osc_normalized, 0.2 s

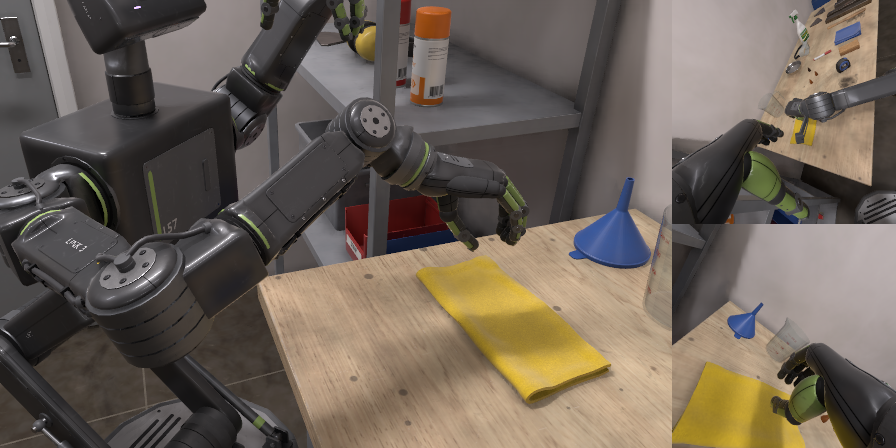R 557 34 122, 35 12 -93, 77 53 36, 26, tips 15 26 124, 21 67 125, 4 67 125, -13 68 122, -27 70 109. L 292 48 353, 0 0 -100, -100 0 0, 96, tips 15 12 123, 21 -106 124, 4 -106 125, -13 -107 122, -28 -104 102. Camera 672 -642 520, -38 78 -50, 90 44 1

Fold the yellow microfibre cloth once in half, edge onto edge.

[-0.072, -0.067, 0.016, -0.033, 0.023, 0.000, 0.45, 0.000, 0.000, 0.000, 0.000, 0.000, 0.000, 0.000, 0.000, 0.000, 0.000, 0.000, 0.000, 0.000, 0.000, 0.000, 0.000, 0.000, 0.000, 0.000, 0.000, 0.000, -1.00, 0.000, 0.000, 0.000, 0.000, 0.000, 0.000, 0.000, 0.000, 0.000, 0.000, 0.000, 0.000, 0.000, 0.000, 0.000]
